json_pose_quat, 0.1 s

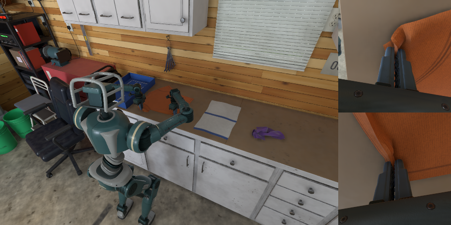R 552 -174 14, 0 0 -100, 99 -11 0, 4. L 499 130 15, 1 -2 -100, 100 -9 1, 4. Base. Camera -501 -713 984, 68 38 -63, 46 -89 -5
{"right": {"position": [0.552, -0.174, 0.014], "rotation": [0.001, -0.745, -0.667, -0.003], "gripper": 0.004}, "left": {"position": [0.499, 0.130, 0.015], "rotation": [0.013, 0.738, 0.674, -0.004], "gripper": 0.004}, "base": [0.000, 0.000, 0.000]}

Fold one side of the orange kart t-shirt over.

{"right": {"position": [0.548, -0.176, 0.015], "rotation": [0.001, -0.745, -0.667, -0.001], "gripper": 0.001}, "left": {"position": [0.496, 0.130, 0.017], "rotation": [0.011, 0.739, 0.674, -0.005]}}
